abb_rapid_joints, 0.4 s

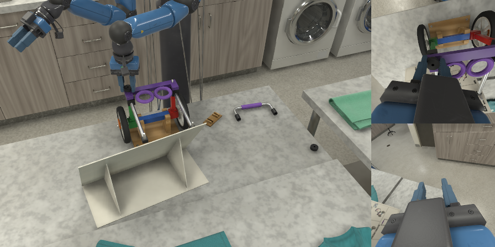R joints 48 -4 129 0 -60 0, 412 -581 415, 61 -67 -42, -74 -67 0, 40. L joints -47 43 55 0 -98 -140, 485 -215 260, -1 0 -100, 12 99 0, 29. Torso joints 838. Base. Camera 1556 -111 1062, -73 7 -68, 10 100 0
T_ROB_R: MoveAbsJ [47.5,-4.2,129.4,-0.5,-60.3,0.4], vmax, fine, tool0;
T_ROB_R: g_MoveTo 40.0;
T_ROB_L: MoveAbsJ [-46.7,42.6,54.6,0.3,-97.6,-140.0], vmax, fine, tool0;
T_ROB_L: g_MoveTo 29.1;
Set_torso [838.0];
Set_base [0.0,0.0,0.0];

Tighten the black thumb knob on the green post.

T_ROB_L: MoveAbsJ [-46.8,42.2,55.3,0.2,-97.5,-146.9], vmax, fine, tool0;
T_ROB_L: g_MoveTo 25.7;
Set_base [0.0,0.1,0.0];
